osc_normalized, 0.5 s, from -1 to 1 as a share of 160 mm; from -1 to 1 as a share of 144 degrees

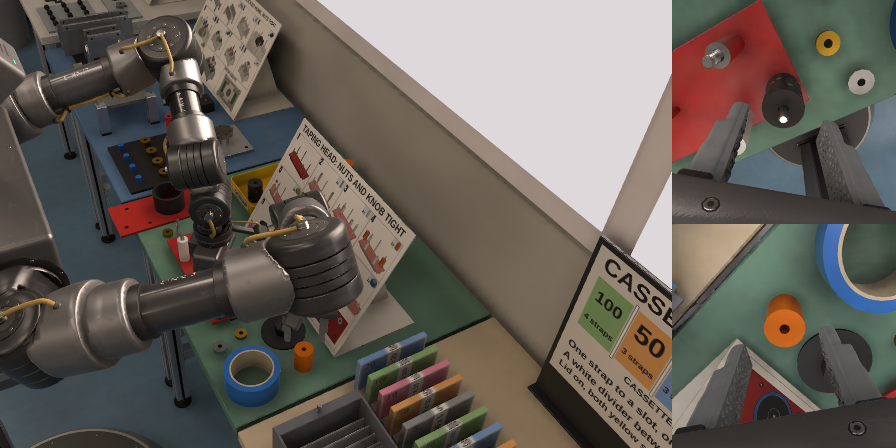R 492 -223 94, 0 0 -100, -87 50 0, 52. L 395 -44 105, 0 0 -100, -64 -77 0, 52. Camera 105 -903 1064, 40 63 -66, 87 -49 6

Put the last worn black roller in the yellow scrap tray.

[0.000, 0.000, 0.000, 0.000, 0.000, 0.000, 0.06, -0.001, 0.003, -0.156, 0.000, 0.000, -0.002, 0.05]
